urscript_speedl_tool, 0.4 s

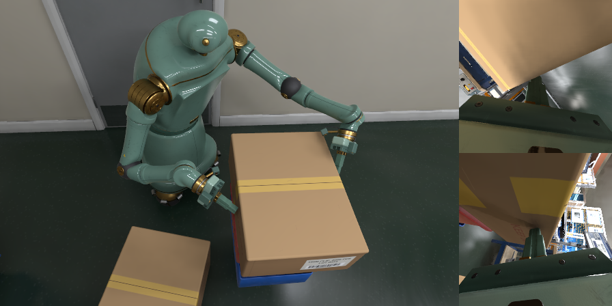R 63 865 471, 82 19 -53, 31 -94 15, 0. L 457 863 645, -20 67 -71, 73 59 35, 0. Camera 1582, 4 77 64, 100 -6 0

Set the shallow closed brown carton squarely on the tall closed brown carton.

speedl(in_tool([-0.022, 0.074, -0.014, 0.00, 0.00, 0.00]), a=5) # right
rq_move(255) # right
speedl(in_tool([-0.036, -0.049, -0.052, 0.00, 0.00, 0.00]), a=5) # left
rq_move(255) # left
